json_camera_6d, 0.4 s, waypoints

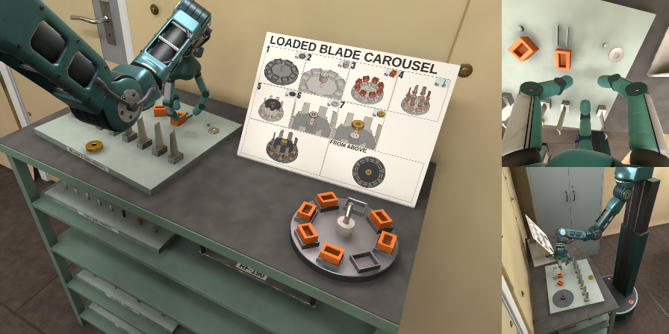R -170 -143 917, -4 81 59, 60 49 -63, 46, tips 0 -31 153, 27 16 153, -27 16 152. Base. Camera 523, 4 -80 -59
{"arm": {"position": [-0.170, -0.143, 0.917], "rotation": [0.799, -0.329, 0.503, 0.600, 0.488, -0.634], "gripper": 0.046, "thumb": [0.000, -0.031, 0.153], "index": [0.027, 0.016, 0.153], "middle": [-0.027, 0.016, 0.152]}, "base": [0.000, 0.000, 0.000]}

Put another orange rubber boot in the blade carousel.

{"arm": {"position": [-0.253, -0.196, 0.999], "rotation": [0.754, -0.361, 0.549, 0.655, 0.471, -0.590], "gripper": 0.046, "thumb": [0.000, -0.031, 0.153], "index": [0.027, 0.016, 0.153], "middle": [-0.027, 0.016, 0.152]}, "base": [0.000, 0.000, 0.000]}
